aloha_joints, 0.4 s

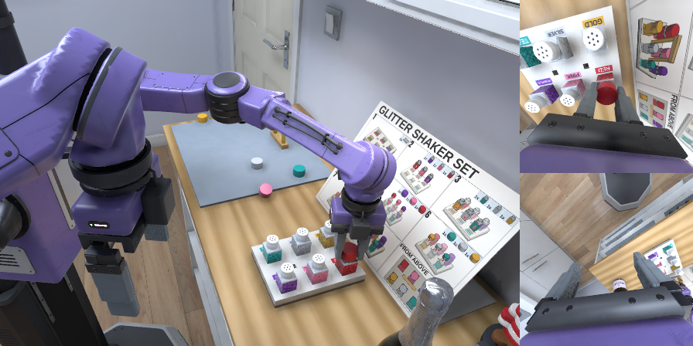R joints 169 65 49 123 -2 -129 98, 334 -261 323, 0 0 -100, 0 100 0, 94. L joints 93 -1 79 41 -48 -103 -15, 626 10 79, 0 0 -100, 100 3 0, 34. Torso joints 727. Base. Camera 490 -527 654, -7 81 -59, 100 9 1
[1.622, -0.022, 1.377, 0.721, -0.830, -1.790, -0.255, 0.36, 2.945, 1.135, 0.851, 2.155, -0.043, -2.249, 1.709, 1.00, 0.727, 0.000, 0.000, 0.000]

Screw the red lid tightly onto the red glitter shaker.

[1.558, -0.021, 1.518, 0.709, -0.953, -1.853, -1.231, 0.26, 2.939, 1.140, 0.850, 2.160, -0.053, -2.244, 1.707, 1.00, 0.730, 0.000, 0.000, 0.000]
